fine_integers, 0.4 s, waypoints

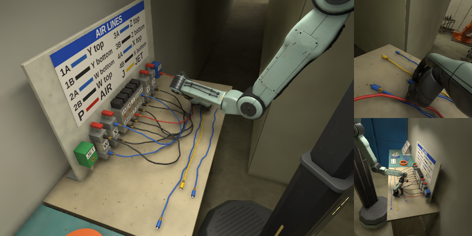R 541 26 13, 39 -21 -90, -52 -85 -3, 10, tips 22 36 128, 24 77 131, 8 53 89, -13 48 79. Base. Camera -246 604 762, 66 -36 -66, -48 -88 0
54113,2579,1325,28590,-8125,6683,1010,2188,3566,12835,2382,7715,13079,791,5257,8921,-1347,4849,7930,0,0,0

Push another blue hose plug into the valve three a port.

54295,3015,-316,28612,-8111,6751,966,2192,3572,12835,2450,7660,13077,792,5249,8881,-1350,4848,7940,-3,0,-1
